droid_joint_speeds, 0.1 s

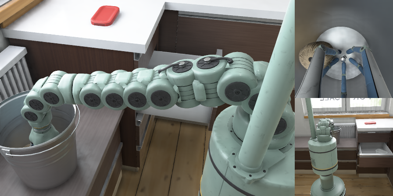R joints -45 35 -2 -3 -3 27 -142, 492 482 584, 8 3 -100, -98 -18 -9, 36, tips 0 -24 191, 23 -7 192, 14 19 191, -14 19 191, -23 -7 192. Torso joints 5. Camera -247 540 1430, 65 -42 -63, -54 -84 1

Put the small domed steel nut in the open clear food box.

[0.00, 0.01, 0.00, -0.02, 0.00, 0.01, 0.00, 0.86, 0.000, 0.000, 0.000, 0.000, 0.000, 0.000, 0.000, 0.000, 0.000, 0.000, 0.000, 0.000, 0.000, 0.000, 0.000, 0.000]
